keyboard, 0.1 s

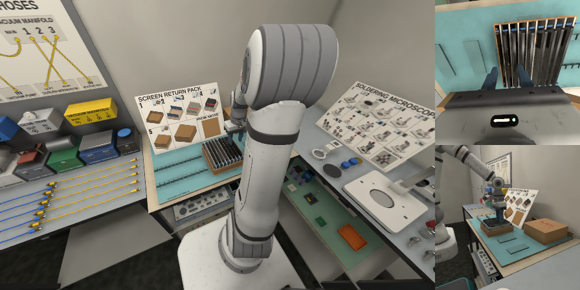R 88 507 514, 0 100 0, -92 0 -39, 43. Base. Head -23 46. Camera 612, 0 72 69, 100 0 0

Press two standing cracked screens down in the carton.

> a12 s5 x34
